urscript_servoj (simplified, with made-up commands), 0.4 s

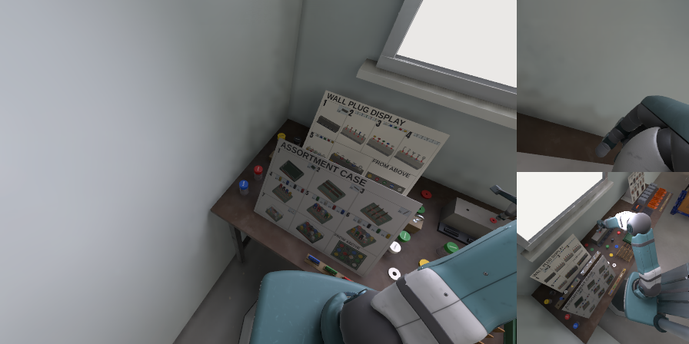R joints 52 42 97 -3 2, 479 -501 126, 9 -8 -99, 60 -79 12, 17, tips 15 24 124, 15 70 126, 7 42 73. Torso joints 648. Base. Camera 11 188 789, 56 12 -82, 21 -98 0
servoj([0.8996, 0.7250, 1.6967, -0.0467, 0.0302])
rq_move(211)
set_thumb([0.015, 0.024, 0.124])
set_index([0.015, 0.070, 0.126])
set_middle([0.007, 0.042, 0.073])
set_torso([0.648])
set_base([0.000, 0.000, 0.0000])

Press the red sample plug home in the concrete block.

servoj([0.8980, 0.7784, 1.7068, -0.1658, -0.0023])
rq_move(210)
set_middle([0.007, 0.043, 0.074])
set_base([0.000, 0.000, 0.0006])
